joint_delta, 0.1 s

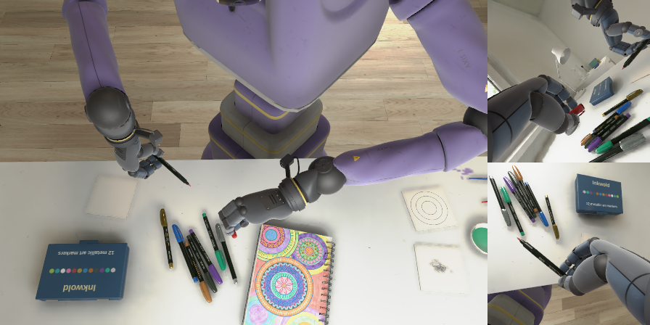R joints 77 -5 -96 55 -99 78 -120, 461 54 866, -65 -2 -76, 76 3 -65, 5, tips 17 28 106, 26 49 106, 7 49 106. L joints 1 61 -36 114 -50 -21 99, 455 286 879, 60 -18 -78, -73 30 -62, 7, tips 17 -28 106, 26 -51 106, 7 -51 106. Torso joints 380. Camera 630 484 1588, -36 -34 -87, -70 72 0

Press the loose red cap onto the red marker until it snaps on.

R500500500500500500500495t501512496i500492496m500496498 L570476423522642392428493t500494499i500503499m500502500
